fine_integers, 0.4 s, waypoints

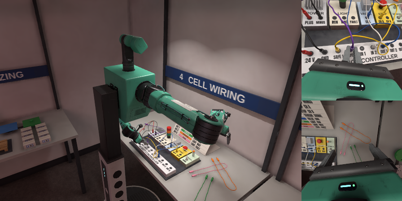R 434 -456 337, 34 8 -94, 22 -98 0, 110. L 205 49 87, 69 -18 -70, -25 -97 0, 11. Base. Camera -509 -1103 1089, 50 76 -42, 83 -55 -1
43443,-45601,33727,-30330,-3391,-5505,11000,20468,4901,8719,27919,-3522,11635,1130,0,0,0

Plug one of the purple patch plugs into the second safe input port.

43451,-45608,33718,-30332,-3390,-5503,11000,20933,4855,8491,27920,-3521,11644,0,-7,7,0
